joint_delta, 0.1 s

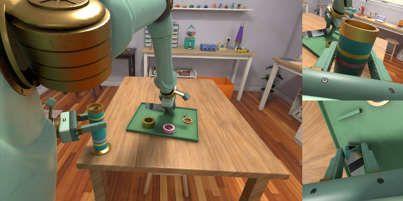R joints -59 142 -14 85 27 -10 66, 487 -608 784, 33 -38 -86, -70 51 -50, 33. L joints 78 -6 -124 87 94 42 137, 337 -265 876, 9 -100 0, -100 -9 0, 56. Torso joints 280. Camera -165 -269 1192, 84 -29 -45, -32 -95 2

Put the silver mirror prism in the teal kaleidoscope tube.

R492499504492500501500500 L501501500499497500504500
